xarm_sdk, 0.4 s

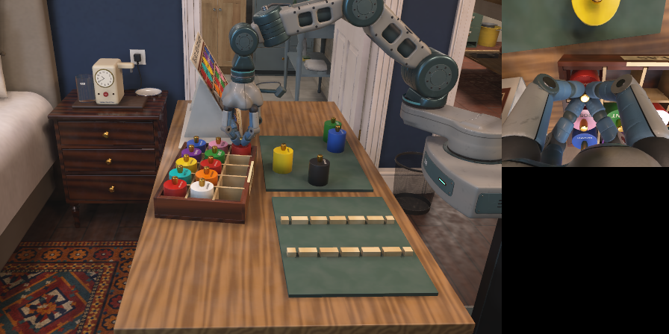R 642 -109 88, 0 -1 -100, 80 61 0, 8, tips 0 -15 156, 13 0 155, 0 13 156, -14 0 156. Base. Camera 684 1111 585, -5 -90 -43, -100 4 2
arm.set_servo_cartesian([642.3, -108.5, 87.6, -179.8, 0.5, 127.3])
arm.set_gripper_position(43)
arm.move_thumb(0.0, -14.6, 155.8)
arm.move_index(13.3, 0.0, 155.3)
arm.move_middle(0.0, 12.5, 155.5)
arm.move_ring(-14.1, 0.0, 155.5)
base.move(0.0, 0.0, 0.0)

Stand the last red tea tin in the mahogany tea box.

arm.set_servo_cartesian([642.4, -108.6, 84.4, -179.9, 0.5, 127.3])
arm.set_gripper_position(0)
arm.move_thumb(0.0, -7.6, 152.8)
arm.move_index(3.2, 0.0, 150.3)
arm.move_middle(-1.0, 1.5, 149.5)
arm.move_ring(-3.1, 0.0, 150.5)
